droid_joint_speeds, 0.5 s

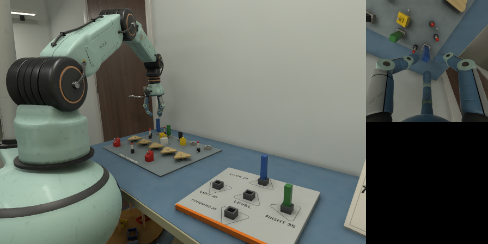R joints -34 54 59 -2 64 -54, 545 364 120, -1 -1 -100, 2 100 -1, 37, tips 0 -26 146, 23 13 147, -23 14 147. Torso joints 321. Base. Camera -153 -591 348, 66 72 -23, 73 -68 -4

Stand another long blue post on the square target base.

[0.01, 0.04, -0.01, 0.00, -0.03, -0.01, 0.74, 0.000, 0.000, 0.000, 0.000, 0.000, 0.000, 0.000, 0.000, 0.000, 0.000, 0.000, 0.000, 0.000]
